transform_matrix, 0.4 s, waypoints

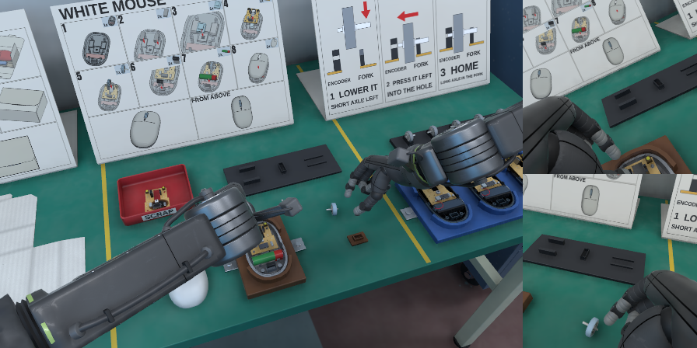R 435 -87 58, 1 56 -83, 93 -30 -20, 19, tips 13 17 104, 13 62 105, 5 36 62, -9 34 55, -18 33 50. L 477 87 66, 2 -30 -95, -100 9 -5, 4, tips 14 -27 104, 14 -52 106, 6 -37 54, -8 -36 47, -19 -35 43. Camera 123 236 596, 60 -30 -74, -47 -88 -3
right matrix: 0.357 0.934 0.006 0.435 0.771 -0.298 0.562 -0.087 0.527 -0.196 -0.827 0.058; gripper: 0.019; thumb: 0.013 0.017 0.104; index: 0.013 0.062 0.105; middle: 0.005 0.036 0.062; ring: -0.009 0.034 0.055; little: -0.018 0.033 0.050
left matrix: -0.095 -0.995 0.018 0.477 -0.950 0.085 -0.302 0.087 0.299 -0.045 -0.953 0.066; gripper: 0.004; thumb: 0.014 -0.027 0.104; index: 0.014 -0.052 0.106; middle: 0.006 -0.037 0.054; ring: -0.008 -0.036 0.047; little: -0.019 -0.035 0.043

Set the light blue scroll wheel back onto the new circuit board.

right matrix: 0.408 0.911 -0.058 0.452 0.862 -0.364 0.353 -0.077 0.301 -0.194 -0.934 0.049; little: -0.017 0.033 0.050
left matrix: -0.131 -0.990 0.049 0.491 -0.868 0.091 -0.488 0.156 0.479 -0.106 -0.871 0.097; gripper: 0.006; thumb: 0.013 -0.026 0.104; index: 0.013 -0.053 0.106; middle: 0.005 -0.037 0.061; ring: -0.008 -0.034 0.054; little: -0.018 -0.034 0.048
